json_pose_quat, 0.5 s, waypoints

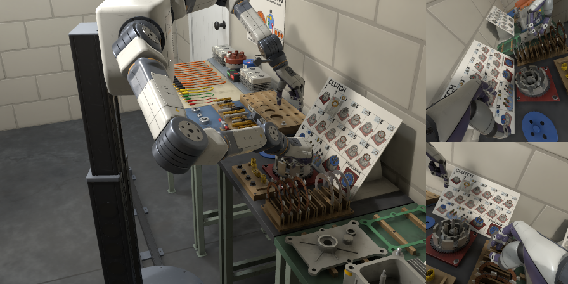R 511 -167 1019, 13 37 -92, 92 29 25, 10, tips 15 34 125, 24 59 125, 6 59 125, -10 40 66, -22 39 60. L 531 173 1062, 0 0 -100, -76 64 0, 50, tips 15 -2 125, 15 -92 126, 7 -43 74, -10 -41 66, -22 -39 59. Base. Camera 290 -1412 1746, -2 89 -46, 100 1 -2
{"right": {"position": [0.511, -0.167, 1.019], "rotation": [0.055, -0.562, -0.802, -0.195], "gripper": 0.010, "thumb": [0.015, 0.034, 0.125], "index": [0.024, 0.059, 0.125], "middle": [0.006, 0.059, 0.125], "ring": [-0.010, 0.040, 0.066], "little": [-0.022, 0.039, 0.060]}, "left": {"position": [0.531, 0.173, 1.062], "rotation": [0.002, -0.422, 0.907, 0.000], "gripper": 0.050, "thumb": [0.015, -0.002, 0.125], "index": [0.015, -0.092, 0.126], "middle": [0.007, -0.043, 0.074], "ring": [-0.010, -0.041, 0.066], "little": [-0.022, -0.039, 0.059]}, "base": [0.000, 0.000, 0.000]}

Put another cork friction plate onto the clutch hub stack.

{"right": {"position": [0.530, -0.226, 1.013], "rotation": [0.158, -0.565, -0.802, -0.115]}, "left": {"position": [0.531, 0.172, 1.062], "rotation": [0.002, -0.422, 0.907, -0.001], "gripper": 0.051, "middle": [0.007, -0.044, 0.073], "little": [-0.021, -0.039, 0.059]}}
